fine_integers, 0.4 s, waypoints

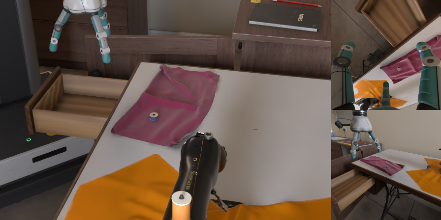R 847 -45 918, 1 0 -100, 47 88 0, 142, tips 0 -82 147, 71 41 147, -71 41 147. Camera 1883 -502 1458, -71 46 -54, 54 84 0
84692,-4451,91782,7597,30406,41,14210,0,-8202,14710,7092,4098,14676,-7082,4095,14676

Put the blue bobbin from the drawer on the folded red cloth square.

done
